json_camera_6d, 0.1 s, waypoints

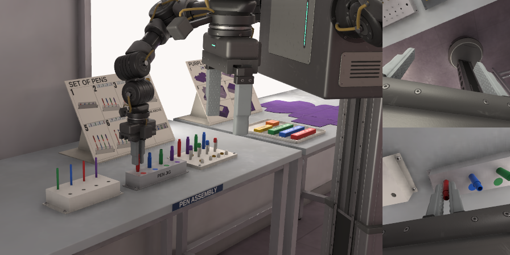R -162 98 1732, -3 97 25, 64 -17 75, 11. L 52 -16 858, -3 97 25, -29 -24 93, 110. Base. Camera 1465, 3 -97 -25
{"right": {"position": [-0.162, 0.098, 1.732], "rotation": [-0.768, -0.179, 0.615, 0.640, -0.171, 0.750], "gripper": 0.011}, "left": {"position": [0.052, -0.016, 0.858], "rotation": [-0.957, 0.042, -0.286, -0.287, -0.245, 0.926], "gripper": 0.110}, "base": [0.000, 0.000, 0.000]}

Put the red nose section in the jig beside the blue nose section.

{"right": {"position": [-0.162, 0.106, 1.734], "rotation": [-0.773, -0.180, 0.608, 0.634, -0.173, 0.754], "gripper": 0.000}, "left": {"position": [0.052, -0.015, 0.858], "rotation": [-0.957, 0.041, -0.286, -0.288, -0.245, 0.926], "gripper": 0.110}, "base": [0.000, 0.000, 0.001]}
